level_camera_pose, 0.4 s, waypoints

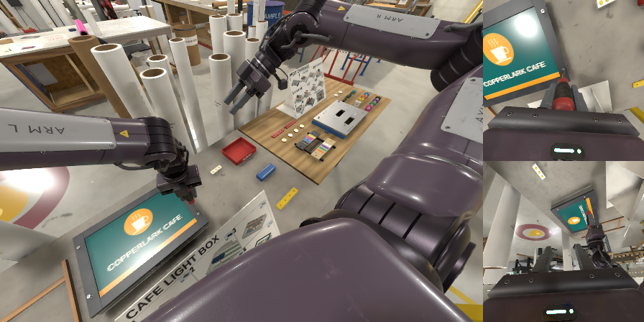R -32 268 439, -67 71 -23, 32 0 -95, 47. L -175 482 250, 0 100 0, 95 0 31, 29. Base. Head -32 50. Camera 1578, 0 77 63, 100 0 0
R492567360433571477532500405047 L456621312500600500595500531029 B500500500 E500500

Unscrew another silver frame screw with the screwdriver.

L456620312500600501587500450000
